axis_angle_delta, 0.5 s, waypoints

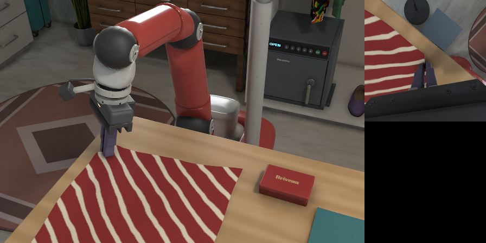R 511 -6 896, 17 -13 -98, -62 -78 0, 6. Camera 1106 435 1520, -72 -33 -61, -39 92 -3

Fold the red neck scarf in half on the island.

position: 6.4 5.9 4.9; rotation: -0.13 -0.28 0.95 30.2; gripper: 0.0
